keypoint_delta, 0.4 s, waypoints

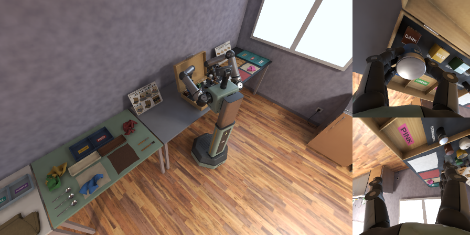R 517 1317 1869, 54 82 19, -34 0 94, 126, tips 0 -76 145, 23 74 147, 0 74 147, -23 74 147. L 161 1434 1773, 0 100 0, 38 0 92, 52, tips 0 35 144, 23 -23 146, 0 -35 146, -23 -28 146. Base. Camera 1618, -1 76 65, 100 1 0

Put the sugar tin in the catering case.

R500500500499500499499500499t500500500i500500500m500499500r500499500 L503499505494500486505500513t500479494i500510497m500513498r500513497 B500500500
